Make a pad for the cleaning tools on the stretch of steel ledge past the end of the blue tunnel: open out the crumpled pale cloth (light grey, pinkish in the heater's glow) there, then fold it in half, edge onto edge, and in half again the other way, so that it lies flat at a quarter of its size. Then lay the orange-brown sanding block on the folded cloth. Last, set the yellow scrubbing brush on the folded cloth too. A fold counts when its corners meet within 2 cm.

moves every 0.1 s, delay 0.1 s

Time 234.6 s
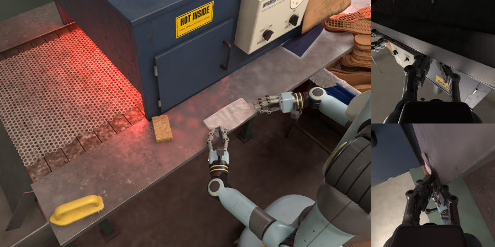C554 R566725438403523501522593472003e670697376 L526724410502491600400500502014e570696296

L500499479
L500496478500500500504
L500494482
L500495488
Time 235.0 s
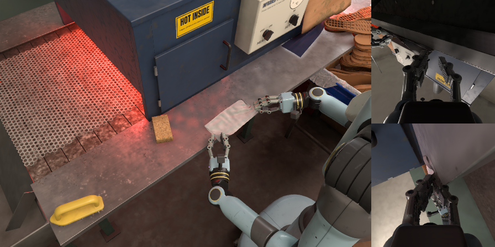C554 R566725438403524501522593472003e670697376 L526723401502491600400500502024e570695288

hold
L500500499
L500500500
hold
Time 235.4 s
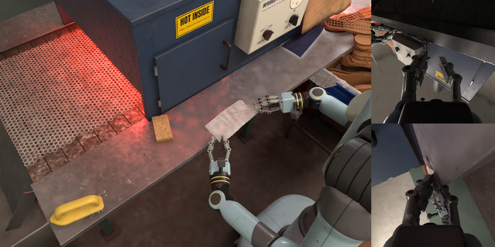C554 R566725438403524501522593472003e670697376 L526722398502491600400500502024e570694285

hold
hold
L500498500500502503503
L499496500499504505494
L499494501499507509500
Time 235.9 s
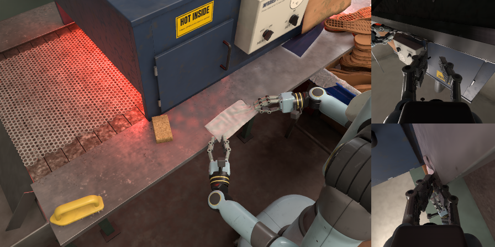C554 R566725438403524501522593472003e670697376 L526722398504491600400497504025e570694285

L499492502499509512493
L498491503499510513500
L498491502499511514496
L498491502499512515500
